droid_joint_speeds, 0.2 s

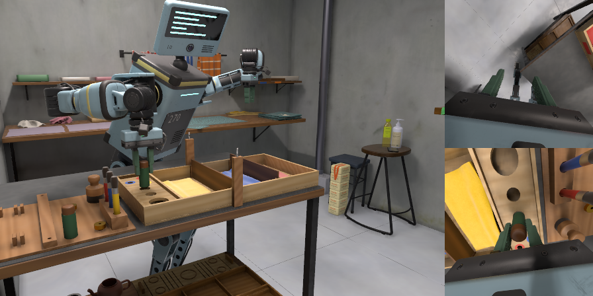R joints 120 103 -89 108 -90 93 41, 330 -588 103, 0 0 -100, -59 -81 0, 29. L joints 136 42 -80 117 -67 103 -102, 402 165 257, 0 0 -100, -2 -100 0, 60. Torso joints 387. Base. Camera 927 -1371 377, -39 90 -21, 92 40 -1

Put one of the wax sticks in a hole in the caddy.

[-0.01, 0.00, -0.01, 0.00, -0.01, -0.02, 0.00, 0.77, 0.00, 0.00, 0.00, 0.00, 0.00, 0.00, 0.00, 0.45, 0.000, 0.000, 0.000, 0.00]
